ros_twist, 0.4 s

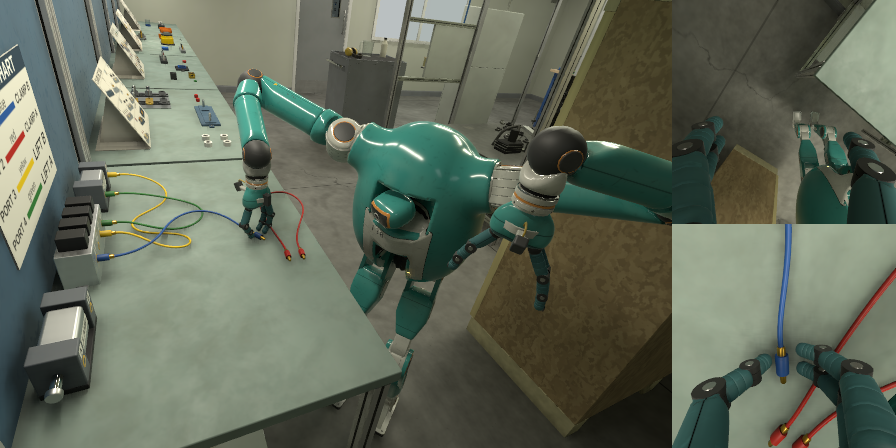R 306 -351 21, 0 0 -100, -100 3 0, 26, tips 0 -22 145, 12 21 147, -12 21 147. L 399 269 244, 0 0 -100, 0 -100 0, 126, tips 0 75 145, 12 -74 147, -12 -74 147. Base. Camera 983 238 629, -76 -38 -53, -51 85 12

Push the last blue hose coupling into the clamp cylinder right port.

right_twist: {linear: {x: 0.000, y: -0.001, z: -0.011}, angular: {x: 0.00, y: 0.00, z: 0.00}}
right_gripper: {position: 0.020}
right_thumb: {thumb_x: 0.000, thumb_y: 0.013, thumb_z: 0.000}
right_index: {index_x: 0.000, index_y: -0.012, index_z: 0.000}
right_middle: {middle_x: 0.000, middle_y: -0.013, middle_z: -0.001}
left_twist: {linear: {x: 0.000, y: 0.000, z: 0.000}, angular: {x: 0.00, y: 0.00, z: 0.00}}
left_gripper: {position: 0.126}
left_thumb: {thumb_x: 0.000, thumb_y: 0.000, thumb_z: 0.000}
left_index: {index_x: 0.000, index_y: 0.000, index_z: 0.000}
left_middle: {middle_x: 0.000, middle_y: 0.000, middle_z: 0.000}
cmd_vel: {linear: {x: 0.000, y: 0.000}, angular: {z: 0.000}}
